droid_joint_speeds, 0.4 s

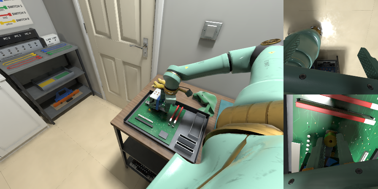R joints -43 96 21 114 -119 74 148, 346 -453 65, 0 0 -100, -64 77 0, 22. L joints 53 127 -63 127 127 -80 -64, 222 519 218, 1 0 -100, 100 0 1, 110. Torso joints 344. Base. Head -43 43. Camera 125 -57 565, 53 -50 -68, -68 -73 0

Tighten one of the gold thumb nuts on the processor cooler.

[0.01, 0.00, 0.00, 0.00, 0.00, 0.01, 0.10, 1.00, 0.00, 0.00, 0.00, 0.00, 0.00, 0.00, 0.00, 0.00, 0.000, 0.000, 0.000, 0.000, 0.00, 0.00]
